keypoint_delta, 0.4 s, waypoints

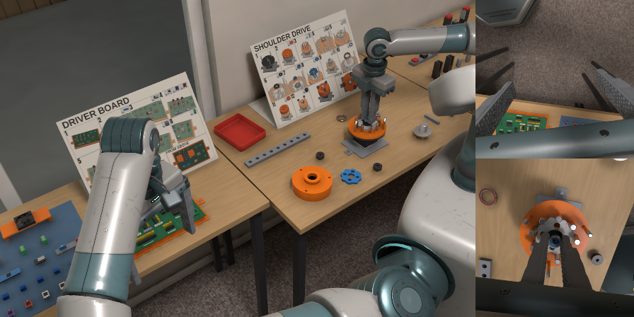R 341 935 1212, 0 100 0, 58 0 -81, 19. L -190 688 534, 0 100 0, -64 0 -77, 128. Base. Camera 1046, -5 66 75, 100 8 0

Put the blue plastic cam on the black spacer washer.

R499504501511500486489500516 L500500500
